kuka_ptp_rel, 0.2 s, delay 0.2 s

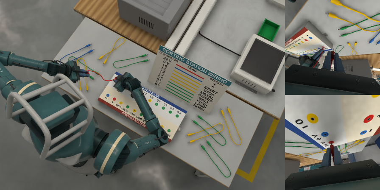R joints 34 25 -58 99 59 -61 -27, 421 32 83, 11 63 -77, -98 17 0, 10. L joints 73 77 -108 139 35 -36 38, 349 180 156, 46 -45 -77, 71 71 0, 11. Torso joints 477. Base. Camera 42 -345 1511, 25 13 -96, 49 -87 1

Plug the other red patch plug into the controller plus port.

R: PTP_REL {A1 -0.06, A2 -0.07, A3 -0.05, A4 -0.14, A5 -0.06, A6 0.10, A7 -0.07}
R: GRIP(0.5)
L: GRIP(0.0)
